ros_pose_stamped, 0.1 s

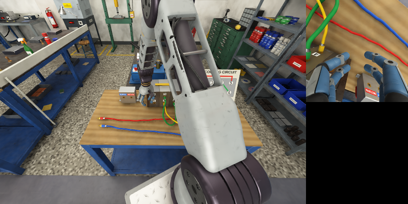R 726 -54 966, 0 0 -100, -9 100 0, 35, tips 18 -25 146, 18 26 146, -18 26 147, -18 -25 147. Base. Head -25 45. Camera 175 156 1547, 64 -30 -71, -42 -91 0
pose: {position: {x: 0.7263, y: -0.0538, z: 0.9660}, orientation: {x: -0.044, y: 0.999, z: -0.002, w: 0.001}}
gripper: {position: 0.0353}
thumb: {thumb_x: 0.0180, thumb_y: -0.0255, thumb_z: 0.1462}
index: {index_x: 0.0184, index_y: 0.0258, index_z: 0.1465}
middle: {middle_x: -0.0184, middle_y: 0.0256, middle_z: 0.1465}
ring: {ring_x: -0.0184, ring_y: -0.0255, ring_z: 0.1465}
base: {forward: 0.0000, left: 0.0000, turn_left: 0.000}
head: {pan: -0.437, tilt: 0.785}

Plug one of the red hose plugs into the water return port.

pose: {position: {x: 0.7443, y: 0.0084, z: 0.9520}, orientation: {x: -0.157, y: 0.988, z: -0.002, w: 0.002}}
gripper: {position: 0.0352}
thumb: {thumb_x: 0.0180, thumb_y: -0.0263, thumb_z: 0.1460}
index: {index_x: 0.0184, index_y: 0.0261, index_z: 0.1469}
middle: {middle_x: -0.0184, middle_y: 0.0257, middle_z: 0.1472}
ring: {ring_x: -0.0184, ring_y: -0.0255, ring_z: 0.1472}
head: {pan: -0.439, tilt: 0.785}
